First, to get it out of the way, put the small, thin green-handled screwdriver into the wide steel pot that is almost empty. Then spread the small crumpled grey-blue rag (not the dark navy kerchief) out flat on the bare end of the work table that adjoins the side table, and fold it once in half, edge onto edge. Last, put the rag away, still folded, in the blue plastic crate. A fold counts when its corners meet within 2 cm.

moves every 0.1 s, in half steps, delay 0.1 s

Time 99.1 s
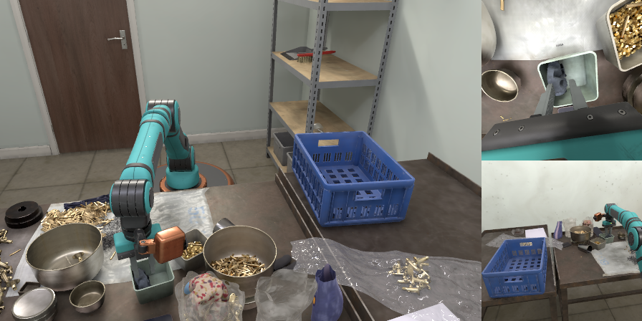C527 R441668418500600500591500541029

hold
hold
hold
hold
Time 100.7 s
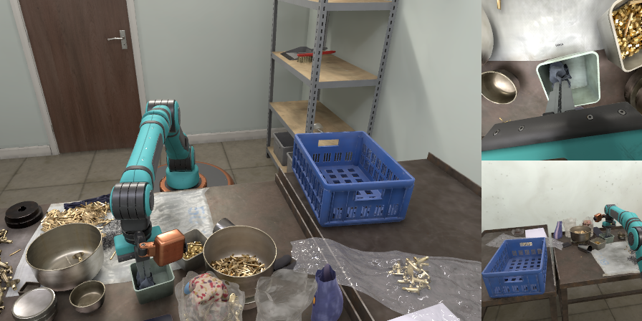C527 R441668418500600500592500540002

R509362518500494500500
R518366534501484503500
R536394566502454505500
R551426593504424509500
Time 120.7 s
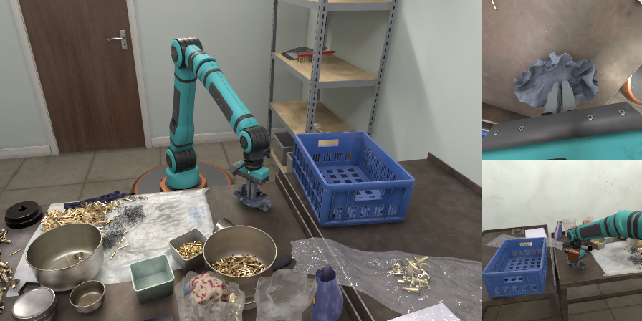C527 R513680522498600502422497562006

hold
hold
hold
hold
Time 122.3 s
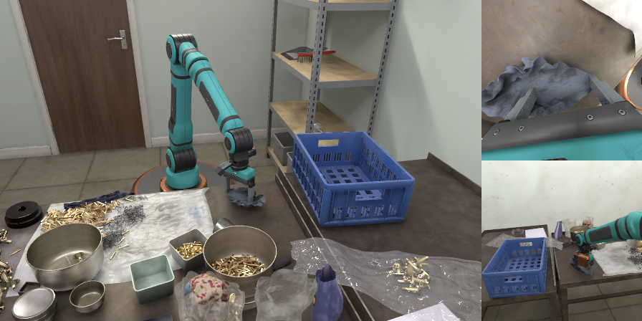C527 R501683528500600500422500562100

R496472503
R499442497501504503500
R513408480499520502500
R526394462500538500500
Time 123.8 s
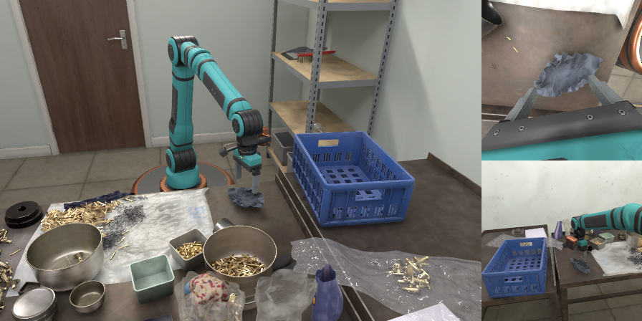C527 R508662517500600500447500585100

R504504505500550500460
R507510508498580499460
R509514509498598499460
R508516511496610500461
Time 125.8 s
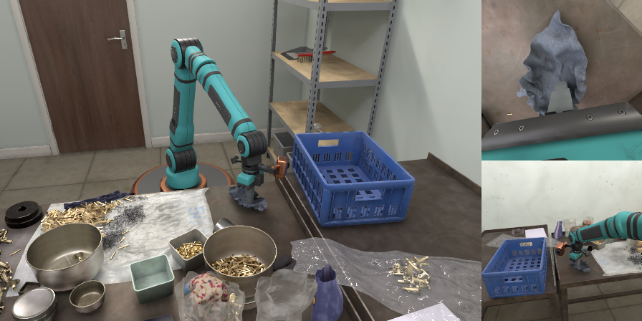C527 R511682519498600498553503585005

hold
hold
hold
R483504476500500500540
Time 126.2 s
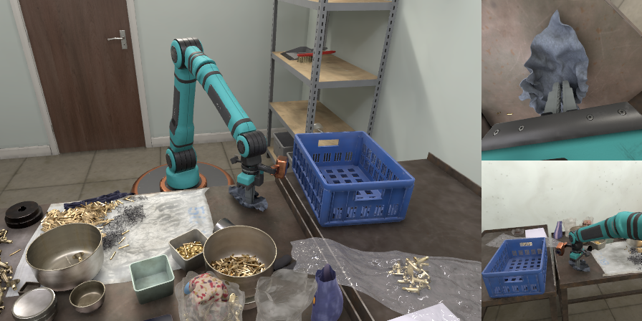C527 R511682519499600498553502585006

R467502454503500499540
R459502443503500499540
R464504452503500499540
R476502472500500500540
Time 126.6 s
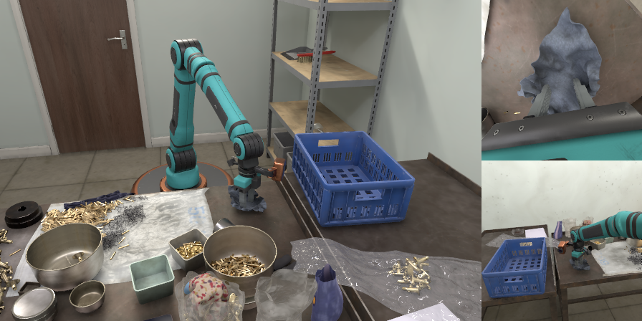C527 R508682514499600499553501585046

R486502488500500500533
hold
hold
R497502501
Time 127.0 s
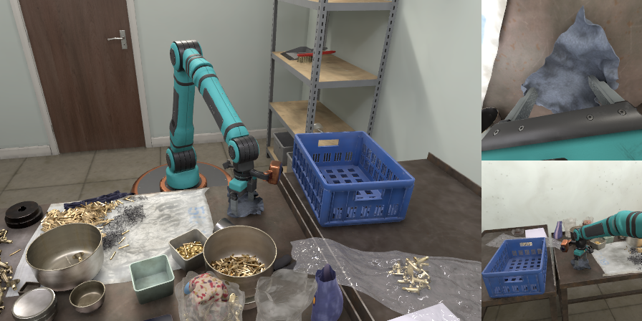C527 R505682511500600500553500585099

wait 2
R497472501
R497440505
R500408527
R502394553
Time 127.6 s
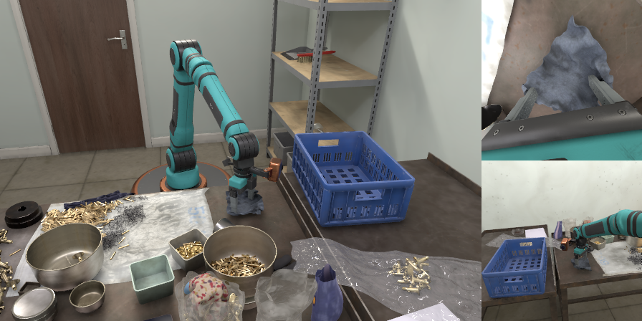C527 R505678511500600500553500585100

R506402572
R505424574
R503454555
R501476530
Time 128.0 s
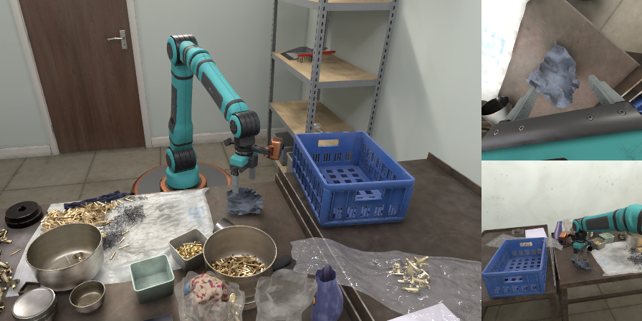C527 R506663521500600499553501585100

hold
R498496504
hold
hold
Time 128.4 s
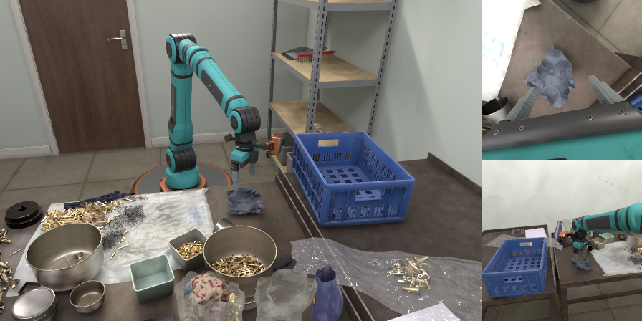C527 R506662523500600500553501585100

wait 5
R502510483501506498460
R507524465504512497460
R508540457505514496460
R508550462504514497460
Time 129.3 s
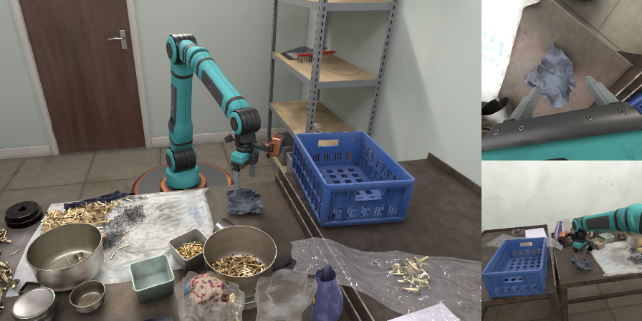C527 R506663521500600500555500583079

R506554476501508498460
R502556487500504500460
R500558496500502500472
R498556499
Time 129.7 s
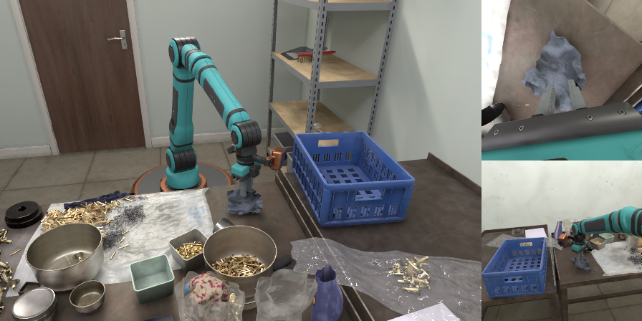C527 R508673516501600502560498580008

R497552501
R497546501
R499528502
hold
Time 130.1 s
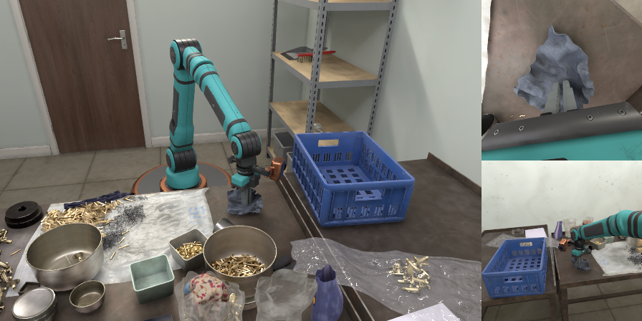C527 R508681516501600502561498580007

R498504504500498500497
hold
R499504502501500498508
hold
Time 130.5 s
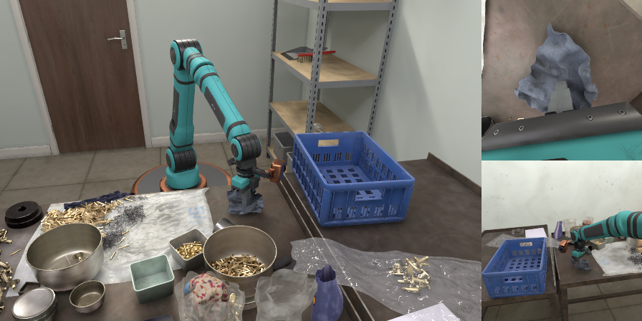C527 R508682516501600502560498580000

hold
R497504501500500500500
hold
hold
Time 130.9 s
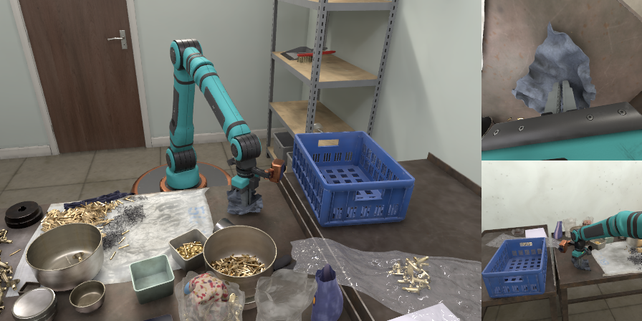C527 R508682516502600502560498580006

hold
hold
R517504529500500500540
R534502556499500502540
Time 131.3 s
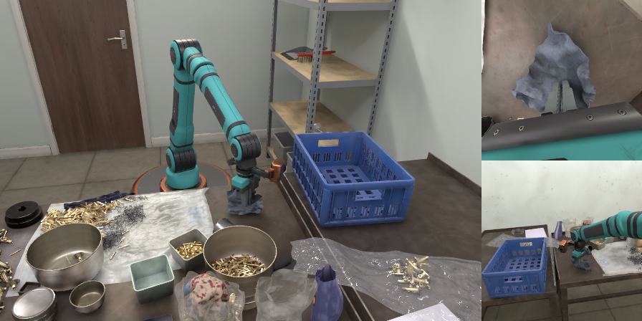C527 R508682516501600502560498580006

R543502569497500501540
R536504561499500502540
R523502543500500500540
R513502527501500498531
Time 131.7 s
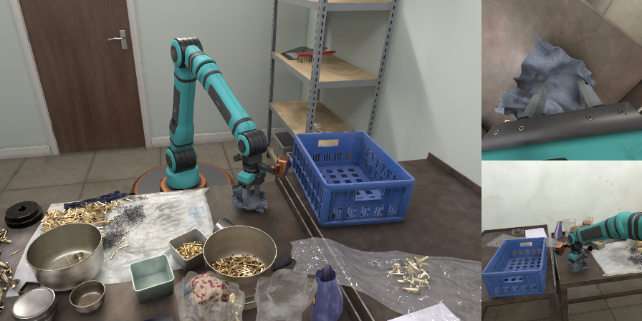C527 R513682524500600500560500580069

hold
hold
R500502504
hold
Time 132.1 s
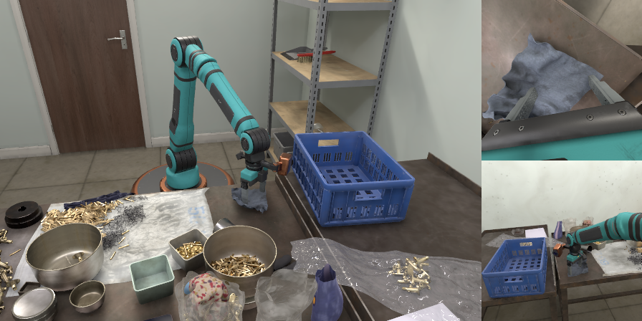C527 R515682527500600500560500580100

hold
hold
R498498504
R498472504
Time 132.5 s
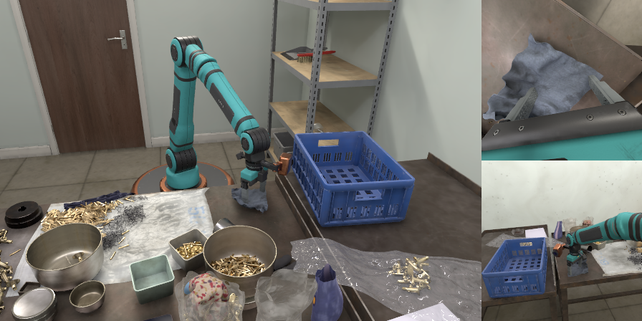C527 R515682527500600500560500580100

R496442500503504499500
R480410486500520500500
R461396471500540500500
R445404458499556502500
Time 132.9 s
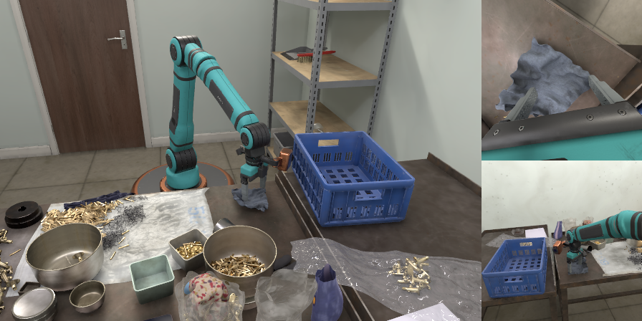C527 R515676527501600501562499578100

R443422457499560502500
R456452468499544502500
hold
hold
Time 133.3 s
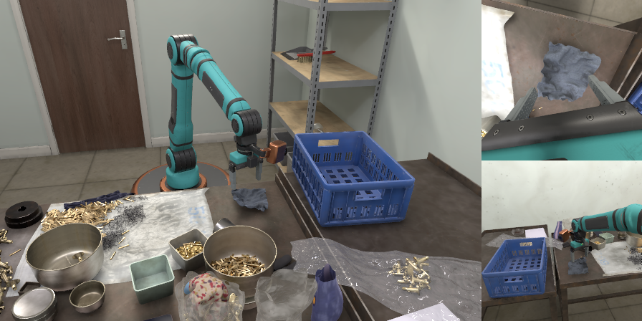C527 R506662520500600500584500554100

R497496501500502500500
hold
hold
hold
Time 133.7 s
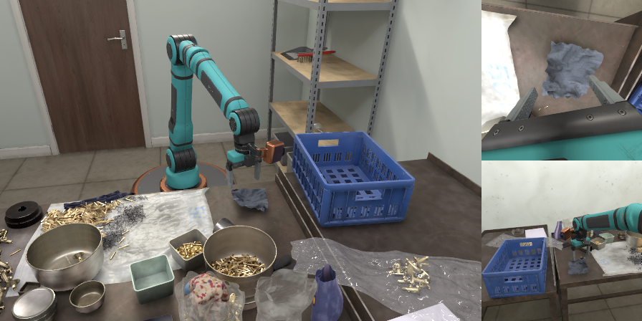C527 R505662520500600500585500553100

hold
R502510492499480502460
R504524484497458501460
R506540474496434503460
R506548471496424503460
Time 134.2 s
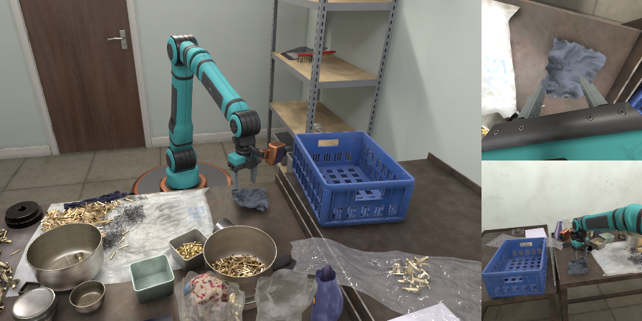C527 R506665518499600499574501567051

R505550473496434503460
R504552479499452502478
R502554487500474500500
R500556496
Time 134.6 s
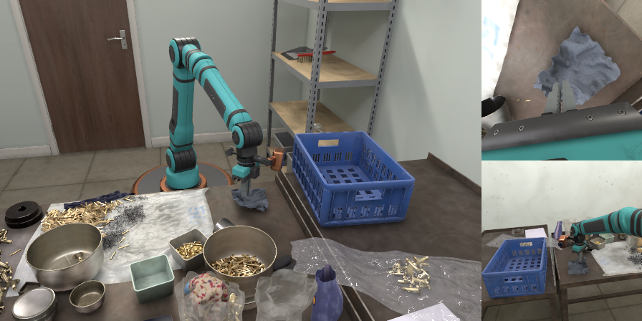C527 R507673514498600498551503586006

R498556499
R497550501
R497532501
hold
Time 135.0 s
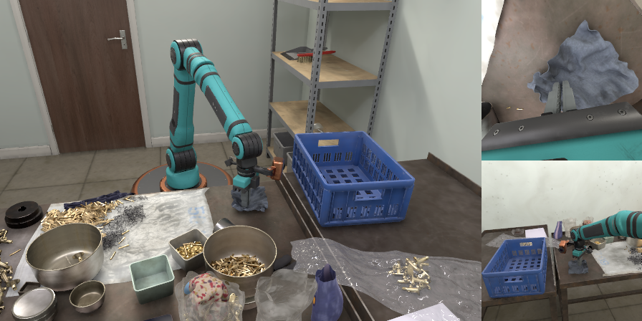C527 R507682513499600498548502587006

hold
hold
hold
R486504479501500498540
R474504458503500499540
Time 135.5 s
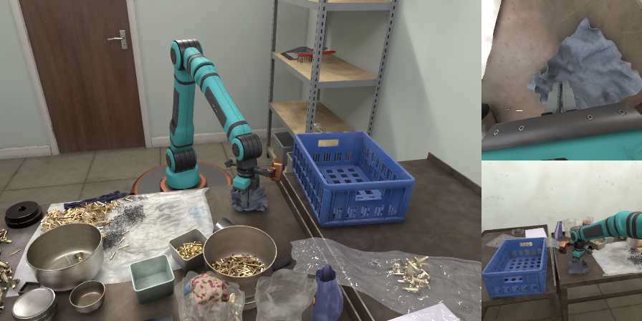C527 R507682513499600498548503587006

R469504451503500499540
R474504460503500499540
R485504481500500500540
R493502496498500499528
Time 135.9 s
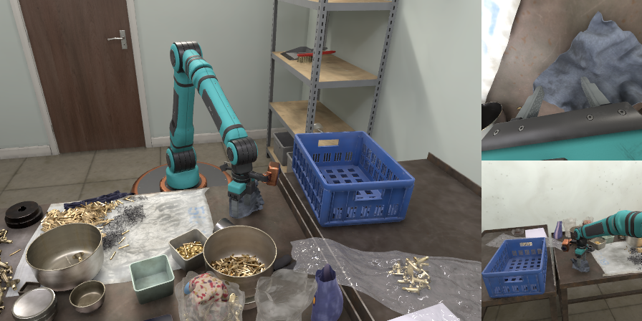C527 R503682506500600500548500588083

R498502504
hold
hold
hold
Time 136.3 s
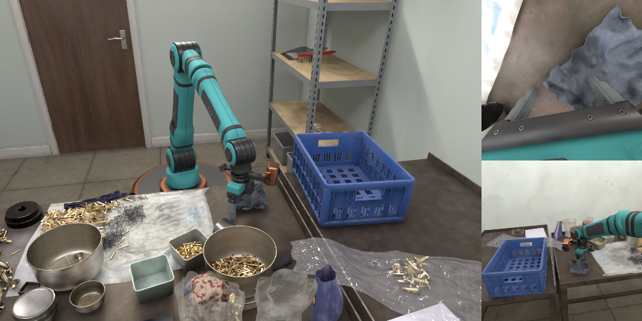C527 R503683506500600500548500588100

hold
R499474502
R498446504499498502500
R500418513499480502500
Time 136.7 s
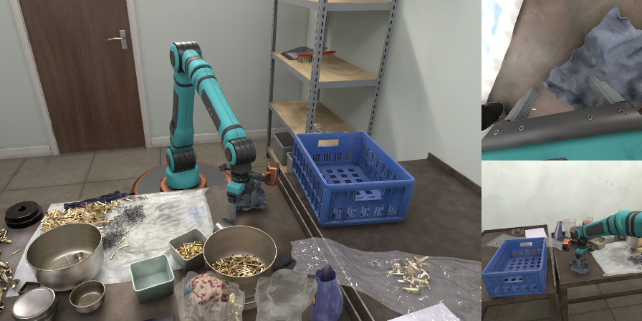C527 R503680506500600500548500588100

R502408528500458500500
R505418543500430500500
R507432553500410500500
R508448556500406500500
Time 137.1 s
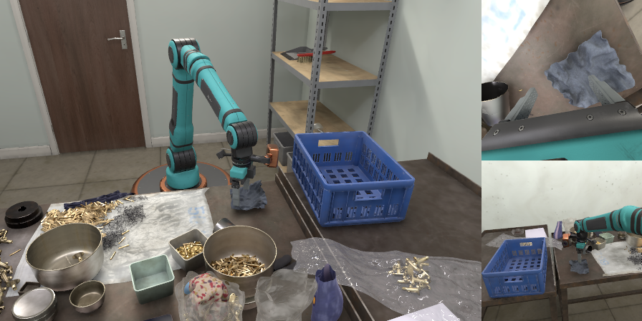C527 R504667512500600499518501598100

R507460548502418501500
R504472531503446499500
R501486516503472499500
hold
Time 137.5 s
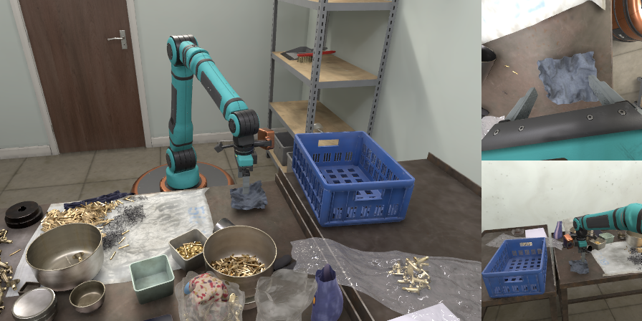C527 R505662518500600500481500598100

R498496504
hold
hold
hold
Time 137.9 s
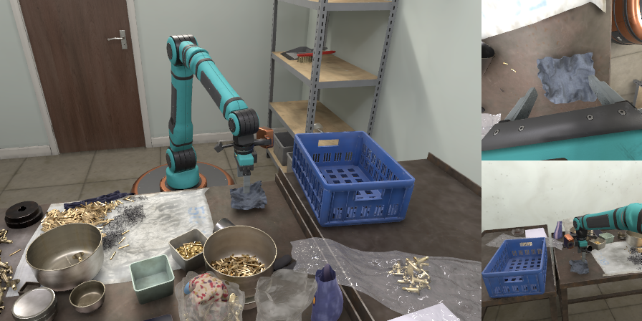C527 R505662518500600500480500598100

hold
R518518500498478499460
R536540500496456498460
R551562501496440500460
R548570502496440500460
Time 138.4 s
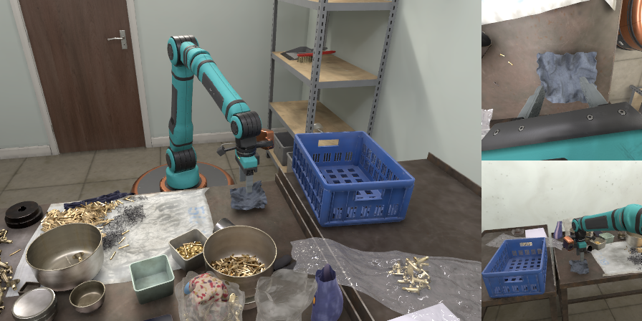C527 R508665518501600499467501594057

R535570502498458499460
R521568502498478499479
R508560502
R501554503
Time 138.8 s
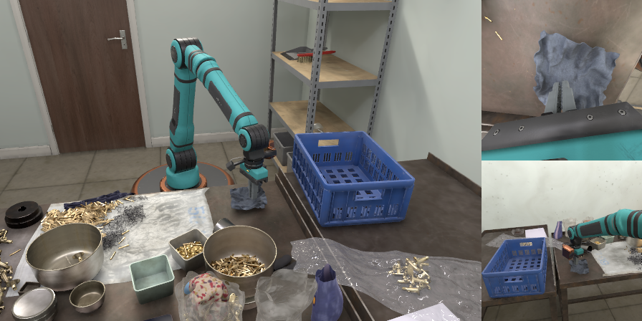C527 R514677518501600498446502584005

R499534502
hold
hold
R497504501
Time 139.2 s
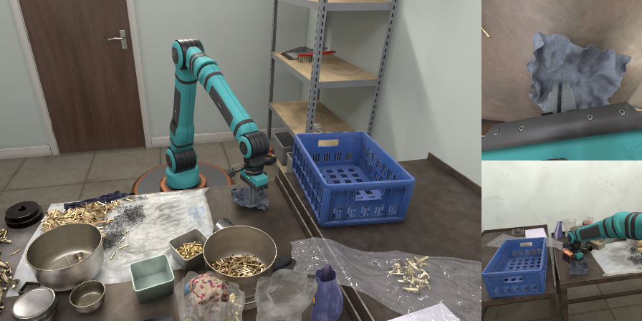C527 R514682518501600498446502584005

hold
hold
hold
R513504475502500501540
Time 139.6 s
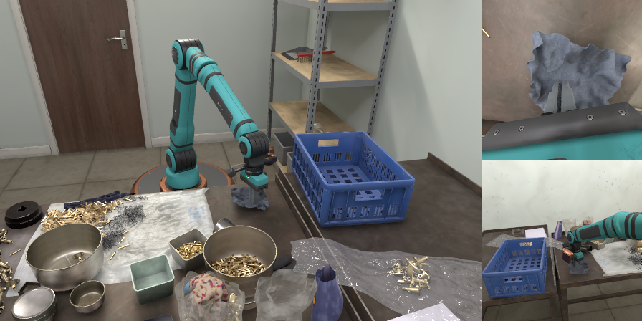C527 R514682518501600498446502584005

R527504451502500501540
R531504444502500501540
R524504454502500501540
R511502474500500500540
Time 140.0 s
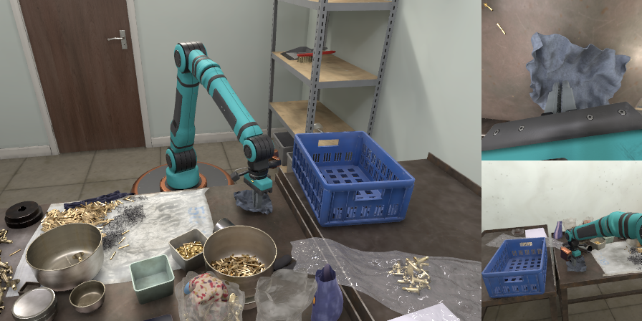C527 R518682511500600499446501584006

R504502488500500500540
R499502497498500499540
R497504501498500499540
R497504501498500499523
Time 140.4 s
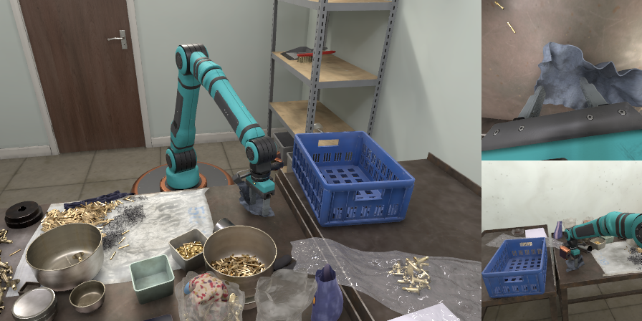C527 R519682509500600499446501584078

hold
hold
hold
hold
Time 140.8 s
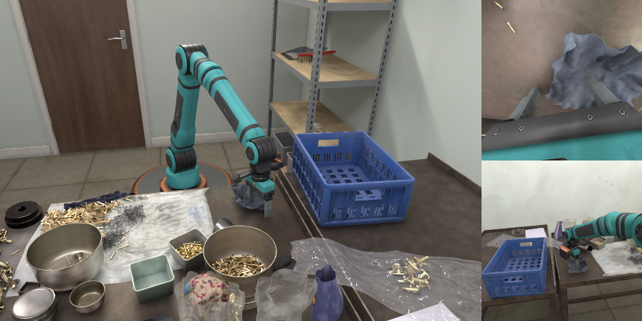C527 R519682509500600500446500584090

hold
hold
R499478502
R496452503499502497500
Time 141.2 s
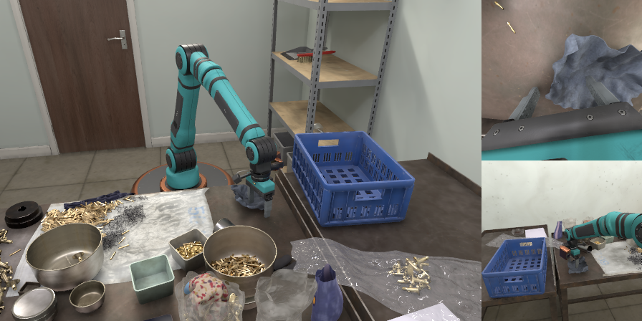C527 R519682509500600500446500584090

R490426511499514497500
R478412520498530499500
R467422535500558500500
R457438545500580500500
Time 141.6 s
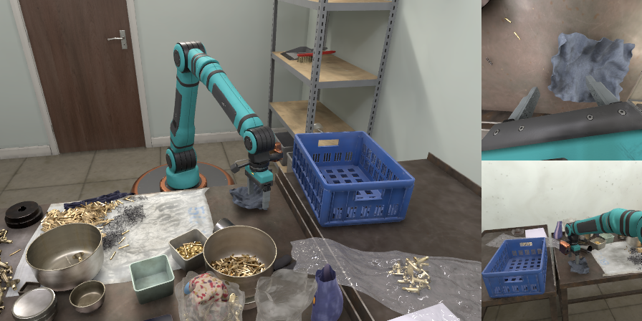C527 R517672511500600499454501589090

R448454554502596501500
R447460556500598500500
R449466551500590500500
R459470542500574500500
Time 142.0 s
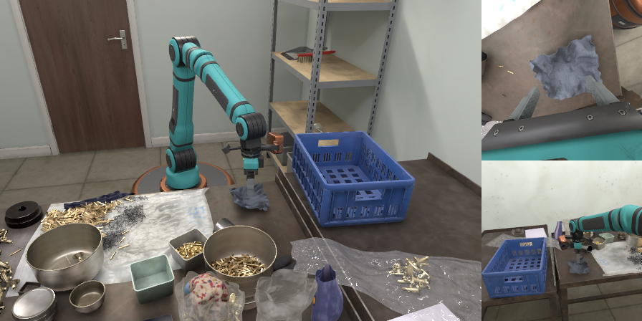C527 R509664520500600499510501599090

R472482528500548500500
R486490515500526500500
hold
hold
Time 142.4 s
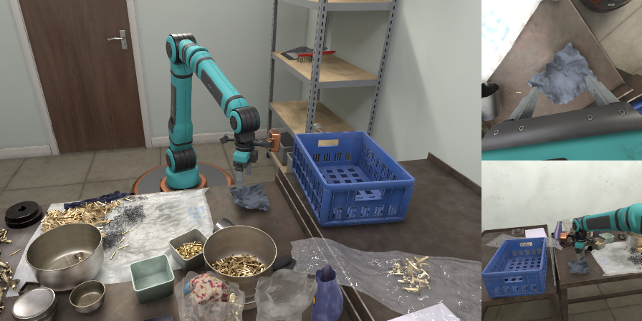C527 R506662523500600500531500595090

hold
hold
hold
hold
R496508491503476499460
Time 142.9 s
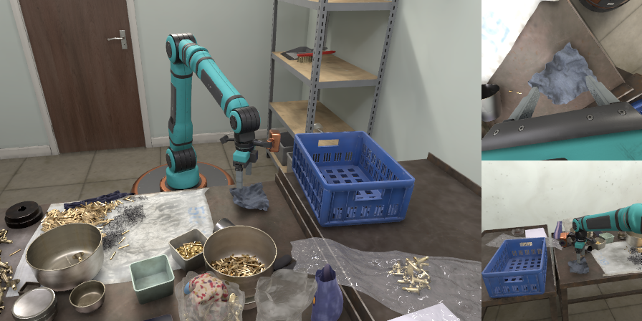C527 R506662523500600500532500595090

R495520479503450499460
R491536464504420500460
R493546456504404500500
R492550458504404500500
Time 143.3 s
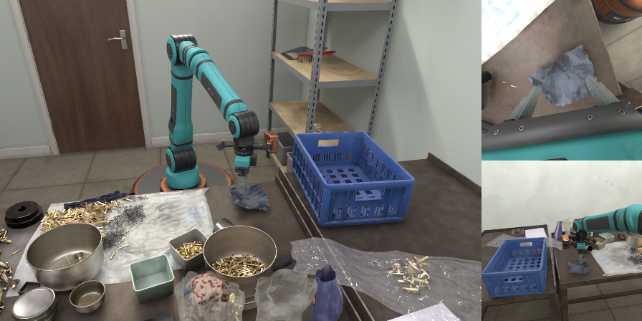C527 R505666520500600501504499600089

R495550466502416501460
R493554478500444500460
R496558487500472500461
R496560494
